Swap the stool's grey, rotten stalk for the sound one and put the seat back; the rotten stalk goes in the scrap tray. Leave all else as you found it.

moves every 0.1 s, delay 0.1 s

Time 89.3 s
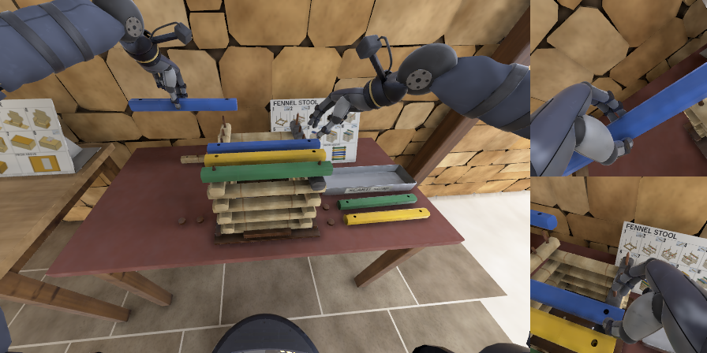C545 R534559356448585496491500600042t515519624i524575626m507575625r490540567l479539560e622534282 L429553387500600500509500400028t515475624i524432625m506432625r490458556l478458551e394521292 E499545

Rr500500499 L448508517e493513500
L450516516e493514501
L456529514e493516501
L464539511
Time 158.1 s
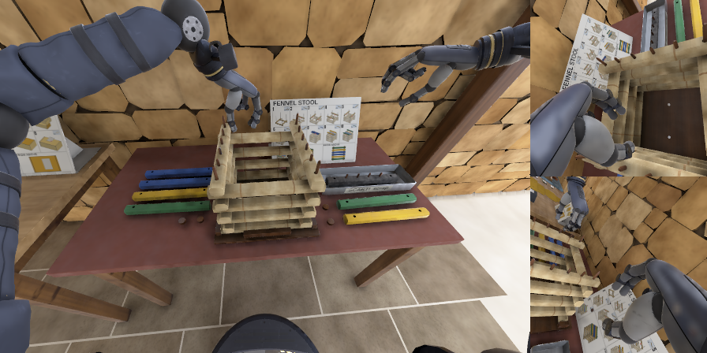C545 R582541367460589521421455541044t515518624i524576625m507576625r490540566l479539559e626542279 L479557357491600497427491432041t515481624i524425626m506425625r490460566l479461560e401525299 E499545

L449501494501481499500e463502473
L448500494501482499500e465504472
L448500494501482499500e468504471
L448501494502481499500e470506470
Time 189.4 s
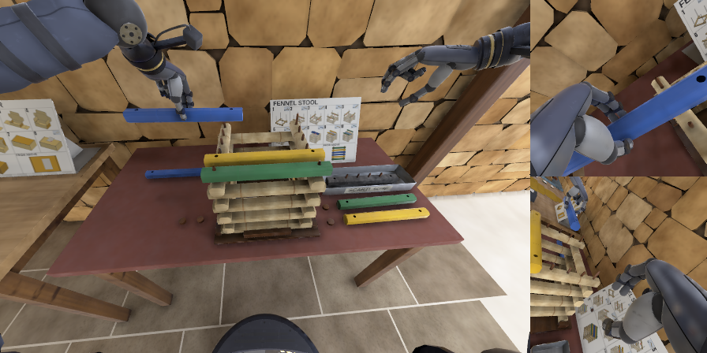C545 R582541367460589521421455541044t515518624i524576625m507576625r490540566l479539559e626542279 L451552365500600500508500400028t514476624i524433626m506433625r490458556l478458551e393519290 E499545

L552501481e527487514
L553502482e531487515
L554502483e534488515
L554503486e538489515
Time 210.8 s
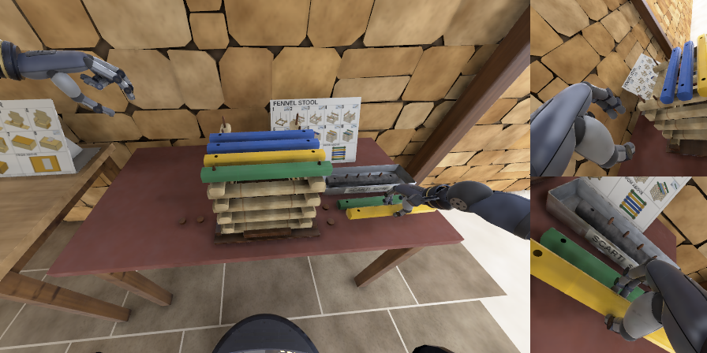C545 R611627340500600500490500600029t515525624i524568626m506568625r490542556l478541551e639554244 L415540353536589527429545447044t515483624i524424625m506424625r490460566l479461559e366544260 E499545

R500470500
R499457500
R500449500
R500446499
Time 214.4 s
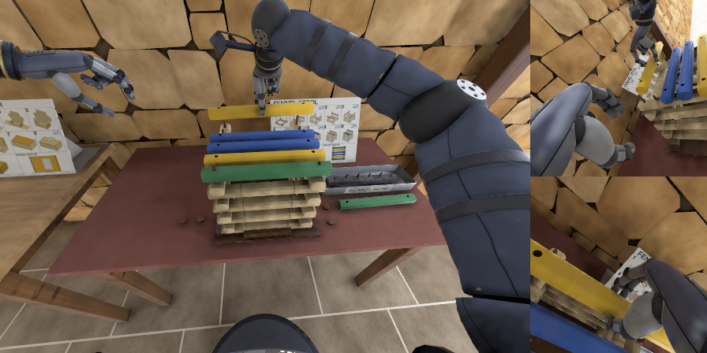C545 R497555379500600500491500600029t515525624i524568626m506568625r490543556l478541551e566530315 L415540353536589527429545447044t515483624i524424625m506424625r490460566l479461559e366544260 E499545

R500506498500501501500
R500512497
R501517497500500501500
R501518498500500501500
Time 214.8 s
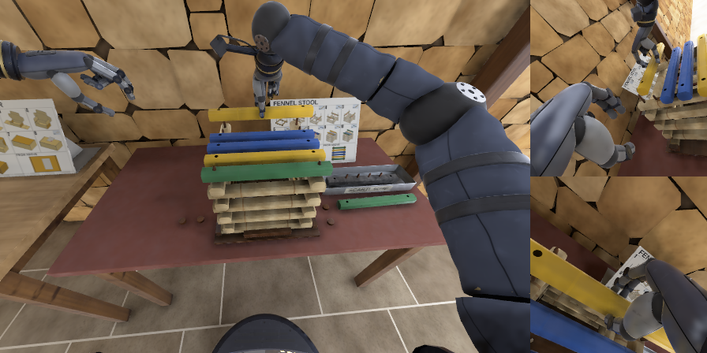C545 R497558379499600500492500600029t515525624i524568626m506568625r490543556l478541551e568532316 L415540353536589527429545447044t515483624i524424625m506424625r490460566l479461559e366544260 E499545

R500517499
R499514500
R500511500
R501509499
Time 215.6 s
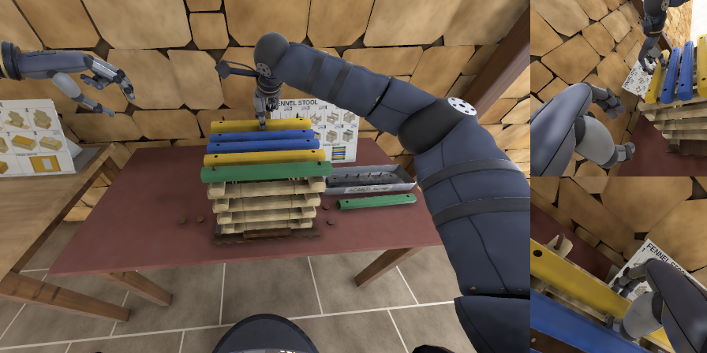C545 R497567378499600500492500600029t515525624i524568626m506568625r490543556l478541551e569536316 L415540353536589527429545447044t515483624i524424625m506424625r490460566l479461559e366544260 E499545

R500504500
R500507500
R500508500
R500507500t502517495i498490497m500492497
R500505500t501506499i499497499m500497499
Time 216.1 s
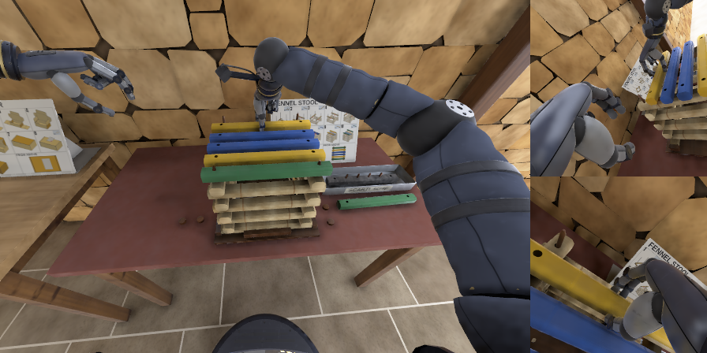C545 R496569378499600500492500600029t515525624i524568626m506568625r490543556l478541551e570538316 L415540353536589527429545447044t515483624i524424625m506424625r490460566l479461559e366544260 E499545

R500503501t500499500i500501500m500501500
Rt500498500i501502500m500502500
Rt500497500i500503500m500503500
Rt500496500i500504500m500504500
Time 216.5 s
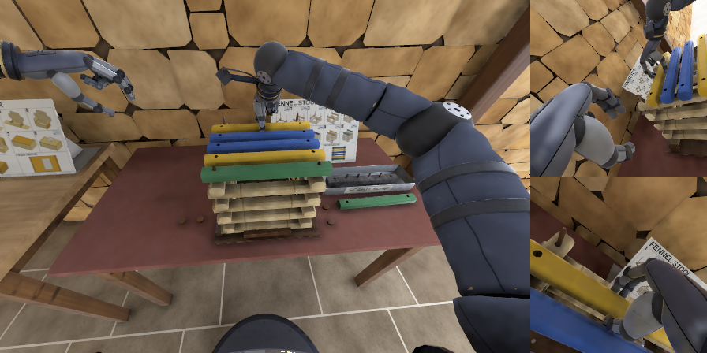C545 R496570379499600500492500600033t515522624i524570626m506570625r490543556l478541551e569538317 L415540353536589527429545447044t515483624i524424625m506424625r490460566l479461559e366544260 E499545

Rt500495500i500505500m500504500r500498504l500500503
Rt500495500m500503500l500499503
Rt500495500r500498507l501498506
R500499499t500494501r500500504
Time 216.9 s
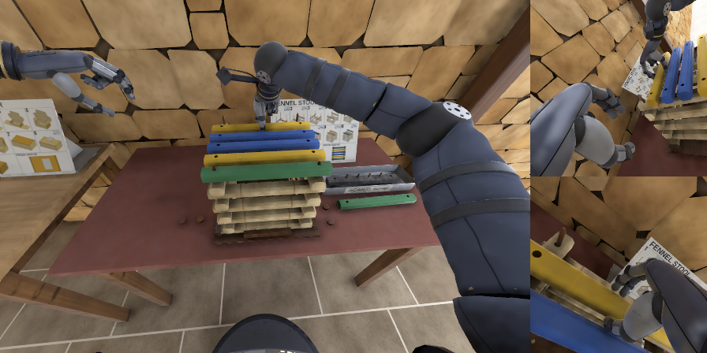C545 R496570379499600500492500600039t515521624i524575626m506575625r490541559l478541554e569538316 L415540353536589527429545447044t515483624i524424625m506424625r490460566l479461559e366544260 E499545

R501493499i499500500r500500504l500500503e499492499
R502485498t500494501l500500502
R507474497r500500502 L500500499
R515468496t500499500
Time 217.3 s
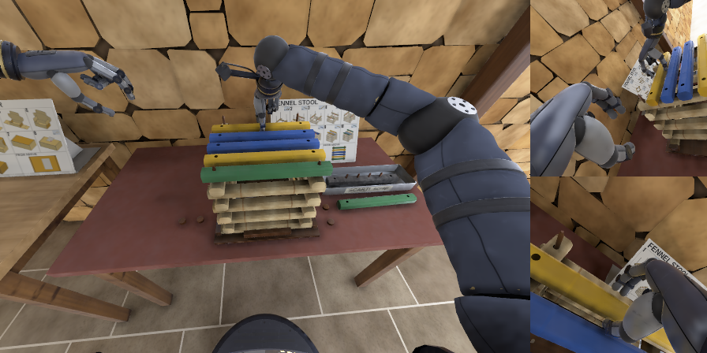C545 R497565378499600500492500600045t515516625i523576626m506575625r490541564l478539558e570534316 L415540353536589527429545447044t515483624i524424625m506424625r490460566l479461559e366544260 E499545

R531475494t500503500r500499501l500500501
R545489491r500499501
R554498490e547502486
R555501490e548504482
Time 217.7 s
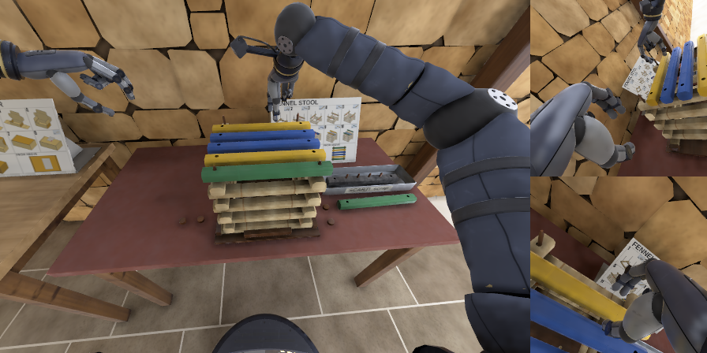C545 R512557376499600500492500600043t515517625i523576626m506575625r490540566l478539559e585533311 L415540353537589527429546447044t515483624i524424625m506424625r490460566l479461559e366544260 E499545

R554500489e545505480
R553500489
R552500490
R553501490
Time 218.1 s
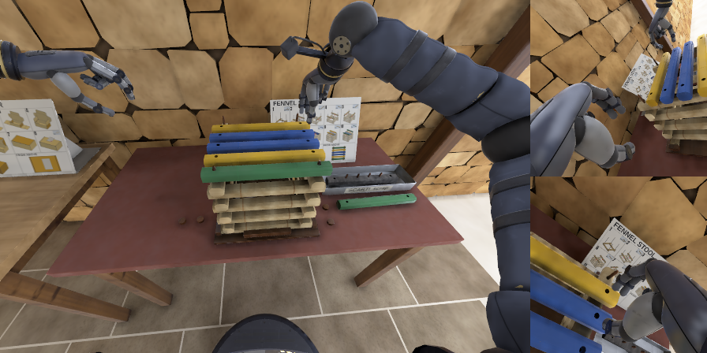C545 R535556371499600500492499600043t515518625i523575626m506575625r490540566l478539560e604536302 L415540353536589527429546447044t515483624i524424625m506424625r490460566l479461559e366544260 E499545

R553502489500500499500
R553502488e533507471
R553501489e530506470
R553500490e526506471
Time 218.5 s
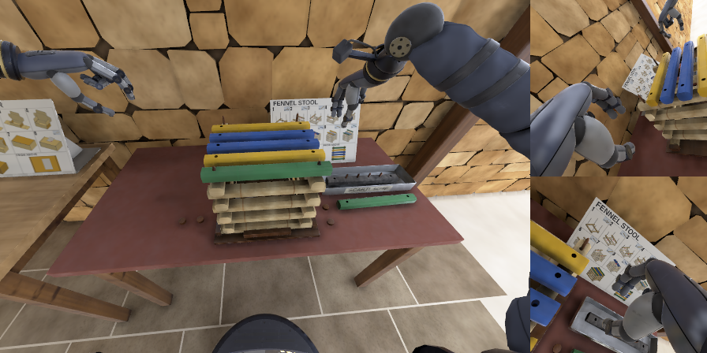C545 R558557367499600501492499600043t515518625i523575626m506575625r490540566l478539560e618540290 L415540353536589527429545447044t515483624i524424625m506424625r490460566l479461559e366544260 E499545

R552502490e524507470
R553504490e521507471
R553508490e520508469
R551514490
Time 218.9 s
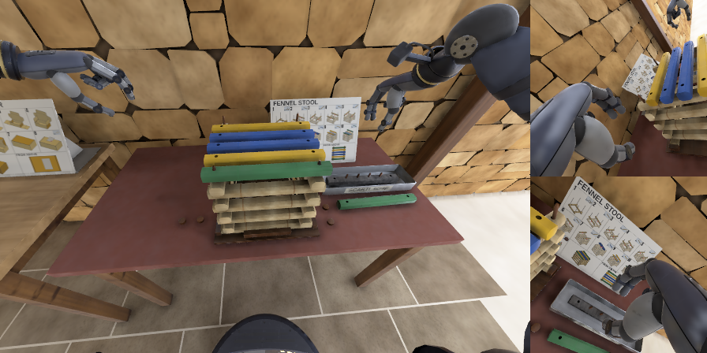C545 R581557362499600500492499600043t515518625i523575626m506575625r490540566l478539560e628543276 L414540353536589527429545447044t515483624i524424625m506424625r490460566l479461559e366544260 E499545

R548522491500499499500
R543530492
R535538493
R528545494
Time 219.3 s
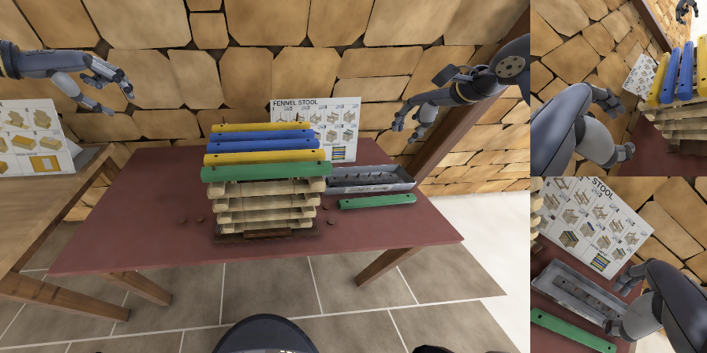C545 R601568359500600500491500600043t515518625i523575626m506575625r490540566l478539560e634548264 L414540353536589527429545447044t515483624i524424625m506424625r490460566l479461559e366544260 E499545

R519551496
R512554498
R506554499
R503554499
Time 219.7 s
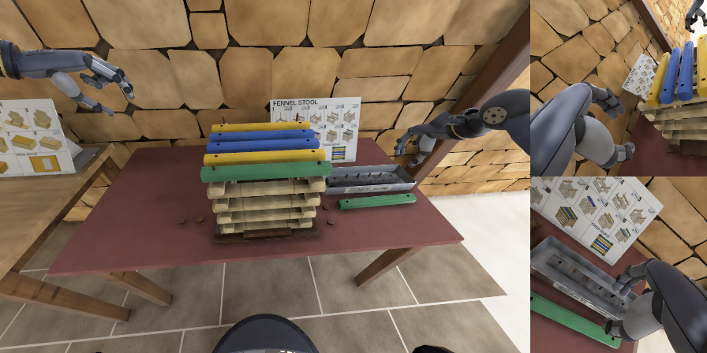C545 R609589357500600500491500600043t515518625i523575626m506575625r490540566l478539560e636553257 L414540353536589527429545447044t515483624i524424625m506424625r490460566l479461559e366544260 E499545

R502554500
R501553500
R500551500e499505504
R499548499
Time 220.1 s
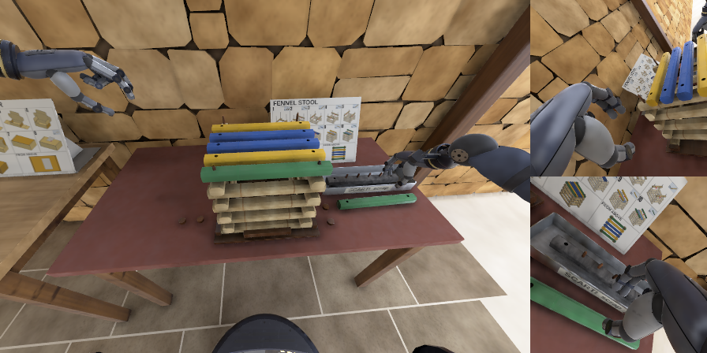C545 R609613357500600500491500600043t515518625i523575626m506575625r490540566l478539560e636556257 L415540353536589527429545447044t515483624i524424625m506424625r490460566l479461559e366544260 E499545

R499535500
R500523499
R500510500
hold
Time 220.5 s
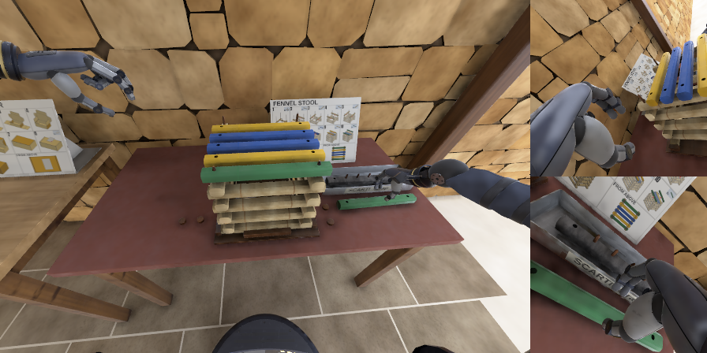C545 R609626357500600500491500600043t515518625i523575626m506575625r490540566l478539560e636558259 L415540353536589527429545447044t515483624i524424625m506424625r490460566l479461559e366544260 E499545

hold
hold
R500506500
R500513500499499500500
R500521500499498500500
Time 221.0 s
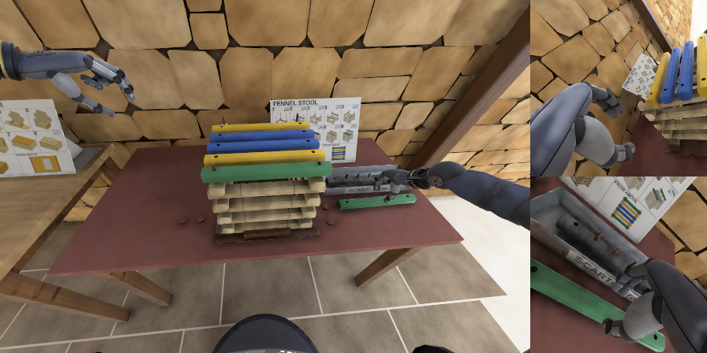C545 R609628357500600500491500600043t515518625i523575626m506575625r490540566l478539560e635559260 L414540353536589527429545447044t515483624i524424625m506424625r490460566l479461559e366544260 E499545

R500524499
R500520499
R500513500t500505500i500495500m500496500
R500507500t500513500i500488500m500488500
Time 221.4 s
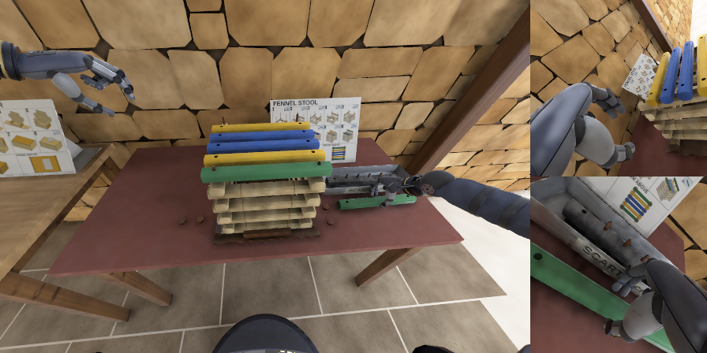C545 R609636357500600500489500599042t515518625i523575626m506575625r490540566l478539560e635561261 L414540353536589527429545447044t515483624i524424625m506424625r490460566l479461559e366544260 E499545

R499504500t500513500i500487500m500488500
Rt500510500i500490500m500491500
Rt501511497i499497498m500497498r500500499l501500499
R500503499t502520493i499494497m499494496r500500497l501500497
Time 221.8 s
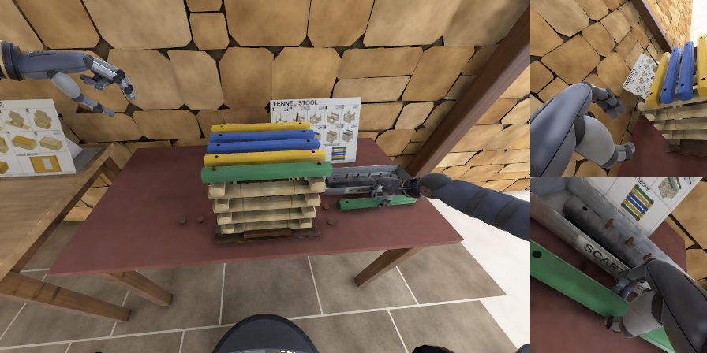C545 R609637357500600500489500599030t515523626i524567627m507567627r490540566l478539560e635561261 L415540353536589527429545447044t515483624i524424625m506424625r490460566l479461559e366544260 E499545

Rt503527491i498490496m499491495
Rt503525492r500500497l501500497
R500500500i499488497m500489496r500500497l501500498
R500497500l500500498
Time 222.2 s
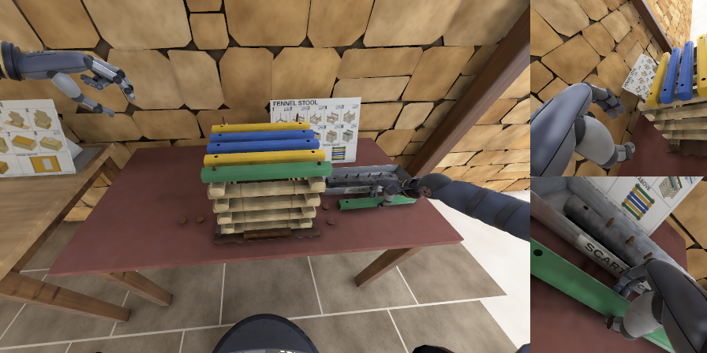C545 R609637357500600500489500599029t515525625i523569626m506569625r490540562l479539556e635561261 L415540353536589527429545447044t515483624i524424625m506424625r490460566l479461559e366544260 E499545

R500492501r500500497l500500498
R500484501
R500479500r500501497l500501498
R500481500
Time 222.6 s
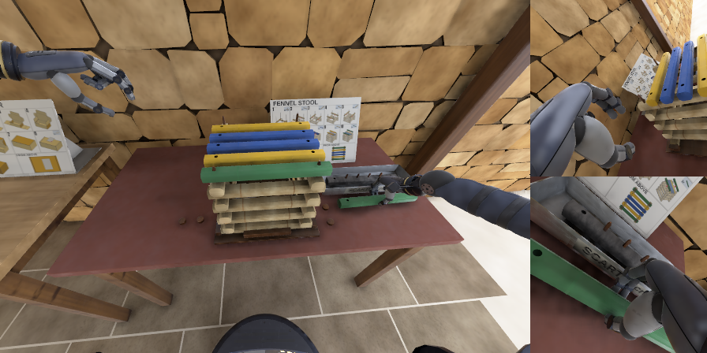C545 R609632357500600500489500599029t515525625i524568626m507569625r490540559l479540554e635560260 L414540353536589527429545447044t515483624i524424625m506424625r490460566l479461559e366544260 E499545

R500487500
R500495500t502523493r499501499l500501498
hold
hold
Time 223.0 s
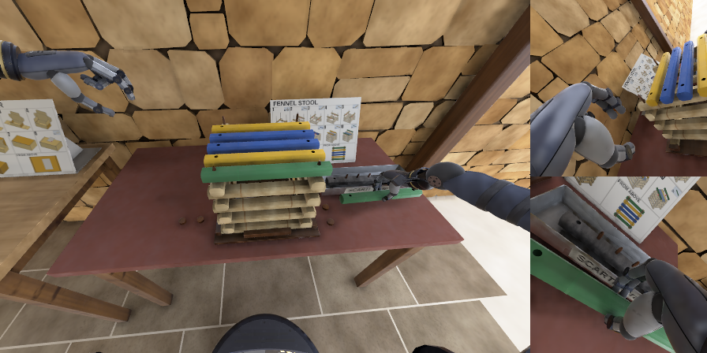C545 R609628357500600500489500599029t515525625i524568626m507569625r490541557l478541552e635559259 L415540353536589527429545447044t515483624i524424625m506424625r490460566l479461559e366544260 E499545

R500493500r500501499
R500484500
R500470500
R500458500
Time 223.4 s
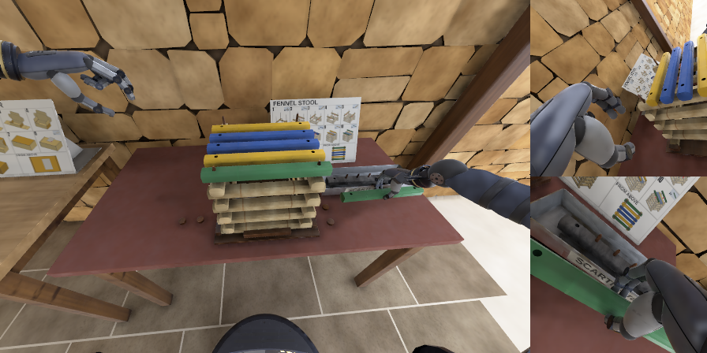C545 R609623357500600500489500599029t515525625i524568626m507569625r490542556l478541551e636558258 L415540353536589527429545447044t515483624i524424625m506424625r490460566l479461559e366544260 E499545

R500450500
R500447499
R500446499
R501446500e499489503 Le500500499
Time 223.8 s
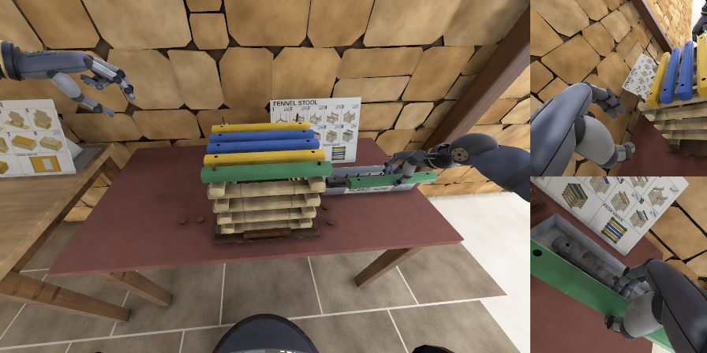C545 R609601357500600500489500599029t515525625i524568626m507569625r490542556l478541551e636554257 L415540353536589527429545447044t515483624i524424625m506424625r490460566l479461559e366544260 E499545

R500446501e497489507
R498446501e497491510
R494447502e495490515
R489447504e493487520
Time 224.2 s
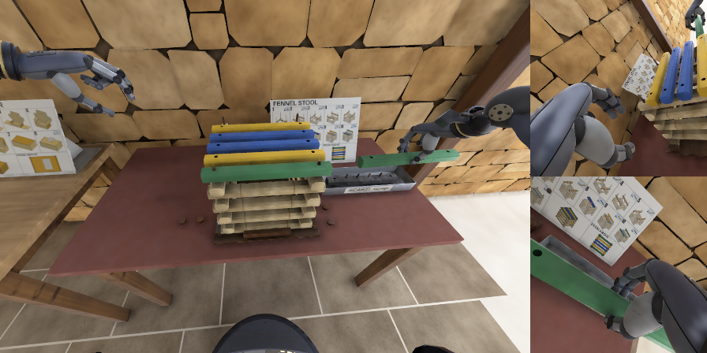C545 R609577357500600500489500599029t515525625i524568626m507569625r490542556l478541551e635549261 L414540353536589527429545447044t515483624i524424625m506424625r490460566l479461559e366544260 E499545

R479452508
R469459511
R460470514
R454480517500500500500
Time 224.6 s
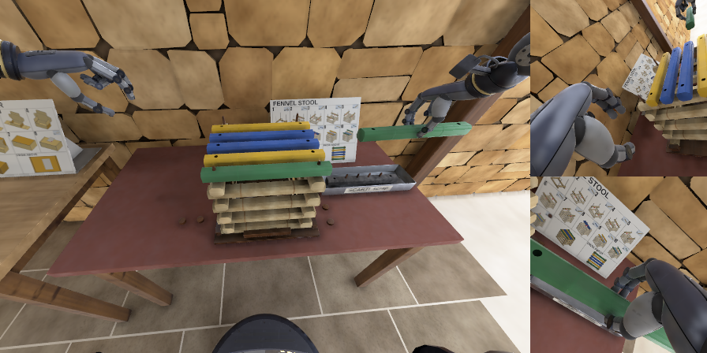C545 R598557361500600500489500599029t515525625i524568626m507569625r490542556l478541551e630544273 L415540353536589527429545447044t515483624i524424625m506424625r490460566l479461559e366544260 E499545

R450491518e480488532
R449497519e478489531
R449500519e476492531
R448501519e473492531
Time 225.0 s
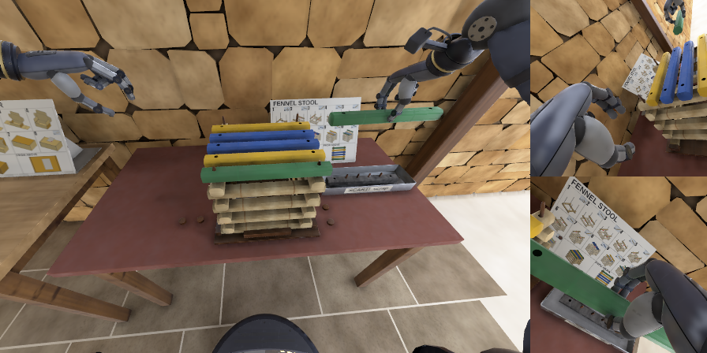C545 R577553369500600499489501599029t515525625i524568626m507569625r490542556l478541551e620539287 L414540353536589527429545447044t515483624i524424625m506424625r490460566l479461559e366544260 E499545

R448501519501501500500e471492530
R448501519e468491529
R448500519t503523493r500501500
R448499519
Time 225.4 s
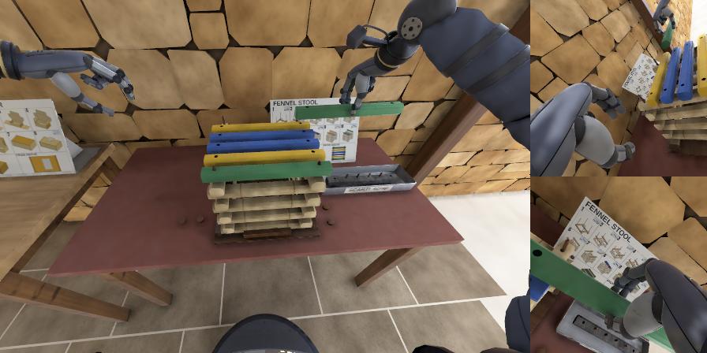C545 R554553377500600500490500600029t515525625i524568626m507569625r490542556l478541551e606535300 L414540353536589527429545447044t515483624i524424625m506424625r490460566l479461559e366544260 E499545

R449500519
R449502519500501500500
R449501518
R449500517e454491516
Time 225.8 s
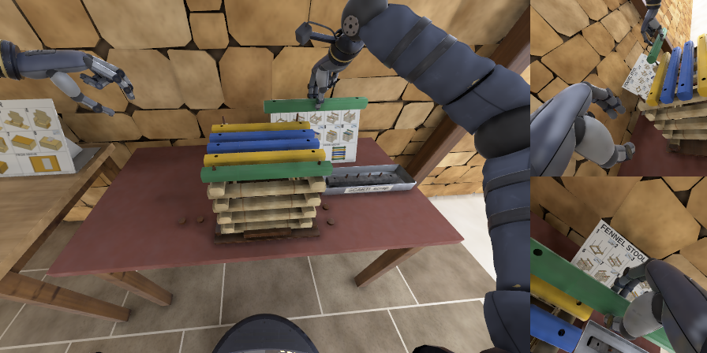C545 R531553385500600499491501600029t515525625i524568626m507569625r490543556l478541551e586533311 L415540353536589527429545447044t515483624i524424625m506424625r490460566l479461559e366544260 E499545

R448501516e452491513
R447502513
R449504508
R453505503
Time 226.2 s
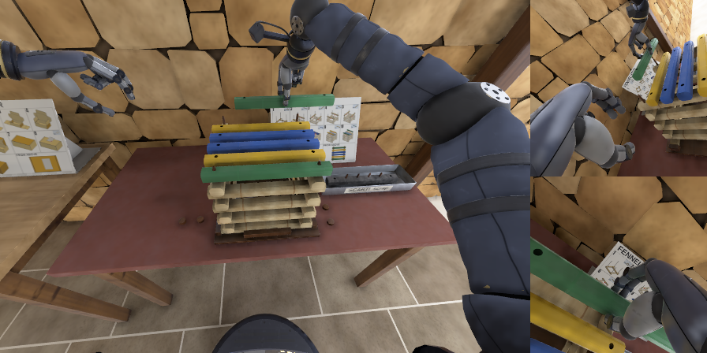C545 R509553392500600499491501600029t515525625i524568626m507569625r490543556l478541551e565530315 L415540353536589527429545447044t515483624i524424625m506424625r490460566l479461559e366544260 E499545

R466505500
R479504498
R492503499
hold
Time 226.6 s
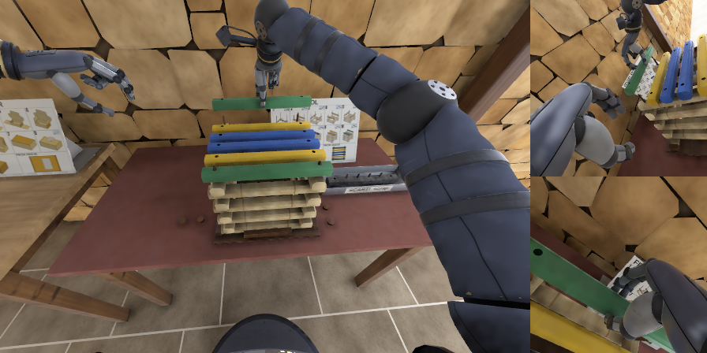C545 R496555391500600500491500600029t515525625i524568626m507569625r490543556l478541551e556530316 L415540353536589527429545447044t515483624i524424625m506424625r490460566l479461559e366544260 E499545

R501501500
hold
R500501499
R500505499
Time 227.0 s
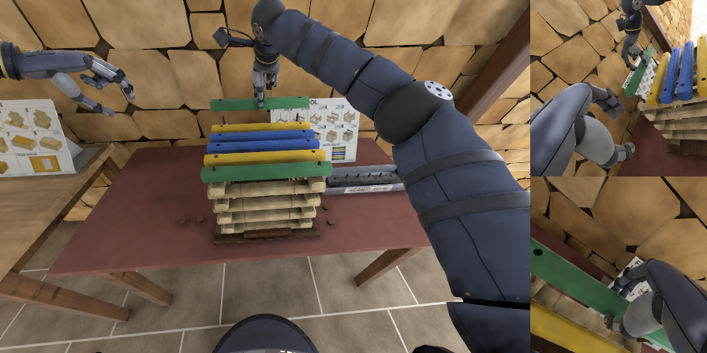C545 R496555392500600500491500600029t515525625i524568626m507569625r490543556l478541551e556531316 L415540353536589527429545447044t515483624i524424625m506424625r490460566l479461559e366544260 E499545

R501510498500501500500
R501513498
R500512499
R499511499
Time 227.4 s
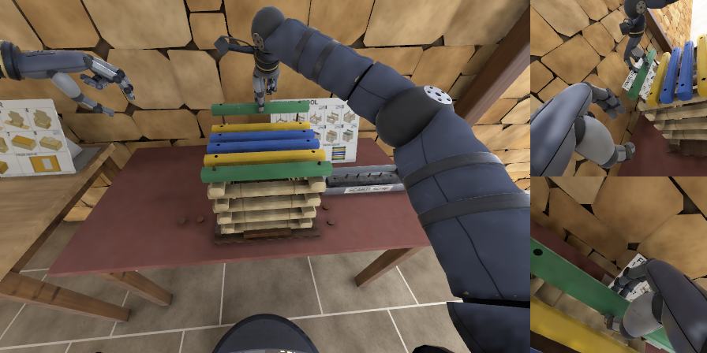C545 R496560391500600500492500600029t515525625i524568626m507569625r490543556l478541551e558533316 L415540353536589527429545447044t515483624i524424625m506424625r490460566l479461559e366544260 E499545

R500509499e505501499
hold
R500501500
R500501500
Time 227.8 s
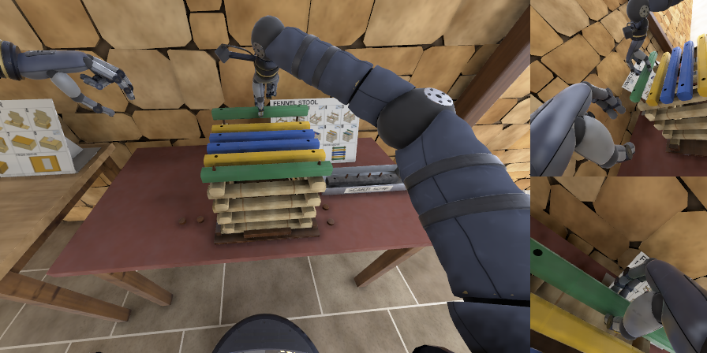C545 R496562391500600500492500600029t515525625i524568626m507569625r490543556l478541551e559533317 L414540353536589527429545447044t515483624i524424625m506424625r490460566l479461559e366544260 E499545

hold
hold
R500504500
R500509500
R501515500
